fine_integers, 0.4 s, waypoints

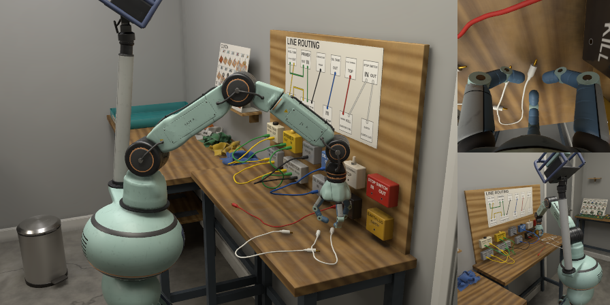R 499 -298 33, -1 0 -100, 69 -72 -1, 32, tips 0 -25 133, 21 12 133, -21 12 133. Base. Camera -290 -1508 714, 33 90 -29, 94 -35 -2
49940,-29838,3283,-29103,-11746,101,3224,0,-2454,13283,2061,1195,13271,-2068,1219,13283,0,0,0

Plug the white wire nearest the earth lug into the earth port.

50049,-29405,63,-29370,-11176,-17,3233,0,-2465,13285,2065,1204,13264,-2071,1225,13276,4,1,1
